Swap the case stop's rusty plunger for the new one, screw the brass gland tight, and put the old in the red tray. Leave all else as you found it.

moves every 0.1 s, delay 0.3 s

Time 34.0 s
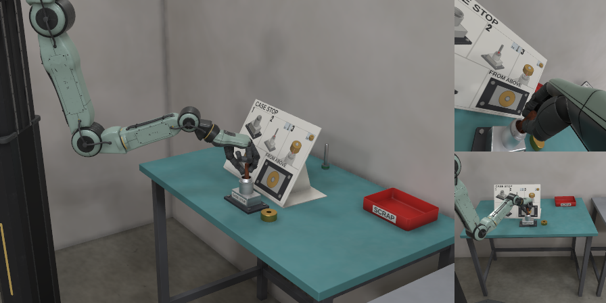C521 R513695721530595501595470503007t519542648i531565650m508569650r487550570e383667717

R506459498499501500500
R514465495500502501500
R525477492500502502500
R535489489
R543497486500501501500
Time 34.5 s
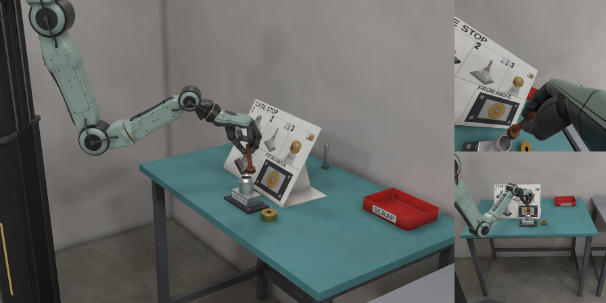C521 R515676720530595500595470502005t519542649i531564650m508569649r487551567e389666717

R547500484500502501500
R548502483500502501500
R548502483500502501500
R544501484500502501500
R537501487
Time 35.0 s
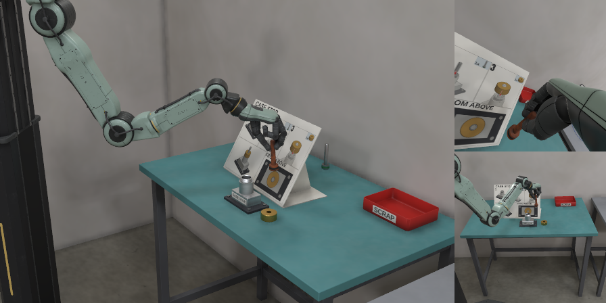C521 R537672713526596500596474499005t519542649i531564650m508569649r487551567e410658714

R527501491499501500500
R517500494
R508499497
hold
hold
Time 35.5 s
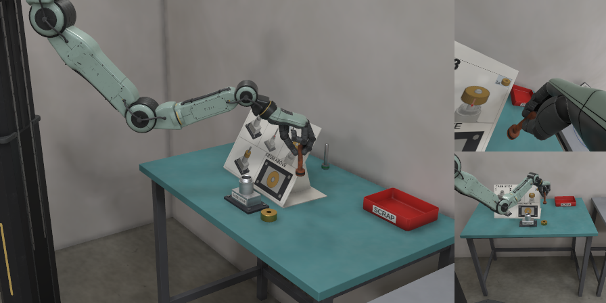C521 R556674707523597499597477497005t519542649i531564650m508569649r487551567e430644711

hold
B502500500
B507500500
B517500500
B527500501
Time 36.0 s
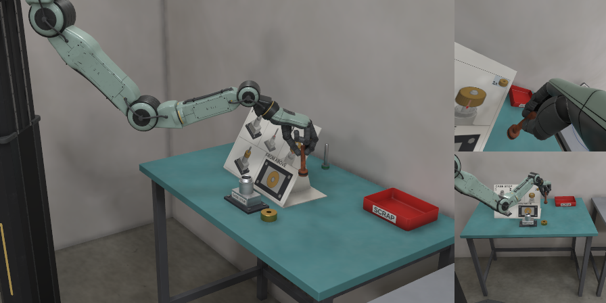C521 R558674706524597499597476497005t519542649i531564650m508569649r487551567e431643711

B536500501
B543500501
B550500501
B555500501
B557500501
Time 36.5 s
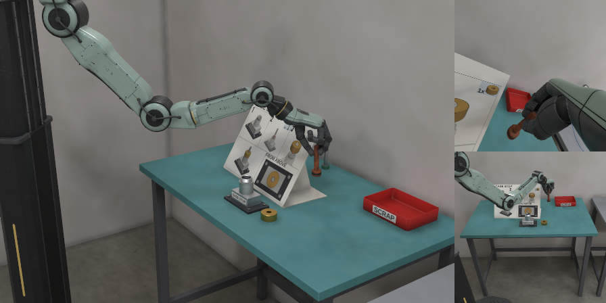C521 R572673704524597499597476497005t519542649i531564650m508569649r487551567e442643709

B558500501
R500499500 B558500501
B556500501
B552500502
B546500502
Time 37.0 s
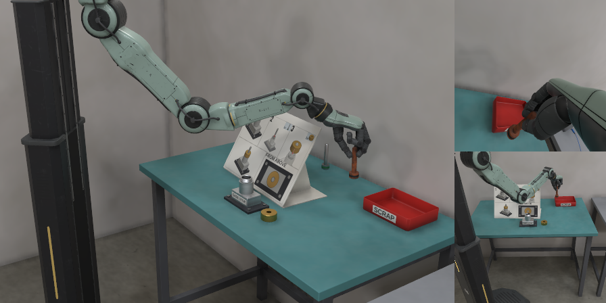C521 R599674701524597499597476497005t519542649i531564650m508569649r487551567e472643705

B539500501
B530500500
B521500500
B511500500
hold
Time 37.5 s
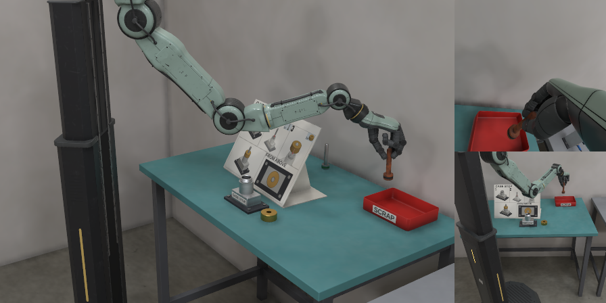C521 R628674698524597499597476498005t519542649i531564650m508569649r487551567e499643702

hold
hold
hold
hold
hold
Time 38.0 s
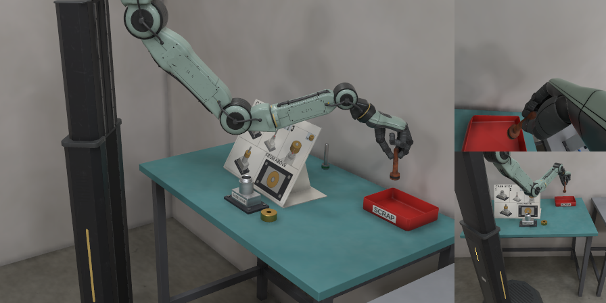C521 R632673698524597499597476498005t519542649i531564650m508569649r487551567e505643701

hold
hold
R502506500
R505515500
R509525500500501500500
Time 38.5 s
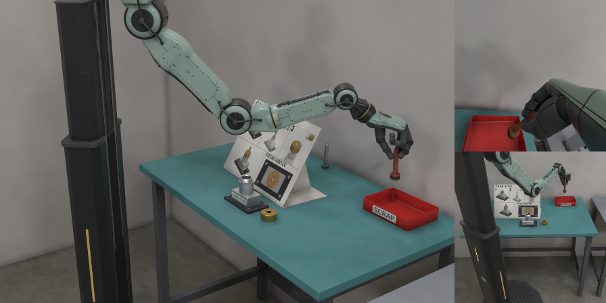C521 R632674697524597499597476498005t519542649i531564650m508569649r487551567e505643701

R511532500
R511539501
R510542501500501499500
R506539500
R502533500
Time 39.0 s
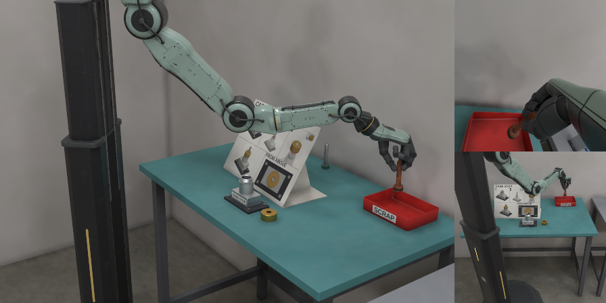C521 R636684697524597499597476497005t519542649i531564650m508569649r487551567e507641701

R499523500
R499513500
R499506500
hold
hold
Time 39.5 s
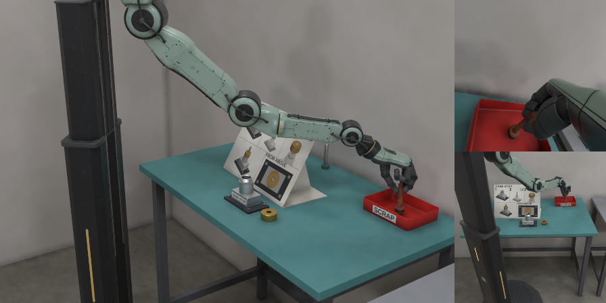C521 R639705698524597499597476496005t519542649i531564650m508569649r487551567e511637701

R500500500501501500500t501510497i498495498m499495498
R500500500501502500500t500504499i499498499m500498499
R500500500500501500500t500499500i500501500m500501500
R500500500499499500500
Rt500499500i500501500m500501500
Rt500499500
